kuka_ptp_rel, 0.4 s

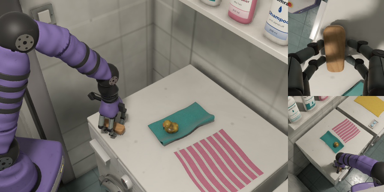R joints -43 20 3 125 -2 35 -26, 328 268 27, 0 0 -100, 29 96 0, 40, tips 19 -27 147, 18 29 147, -18 28 147, -18 -29 147. Torso joints 491. Camera 569 -467 941, -12 70 -71, 99 15 -2

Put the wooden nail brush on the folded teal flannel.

PTP_REL {A1 -0.11, A2 -0.01, A3 0.06, A4 0.02, A5 -0.02, A6 -0.01, A7 0.05}
GRIP(16.3)
SET_thumb({thumb_x 0.0, thumb_y 11.1, thumb_z -4.7})
SET_index({index_x 0.0, index_y -17.0, index_z -6.5})
SET_middle({middle_x 0.0, middle_y -17.4, middle_z -5.7})
SET_ring({ring_x 0.0, ring_y 16.5, ring_z -5.7})
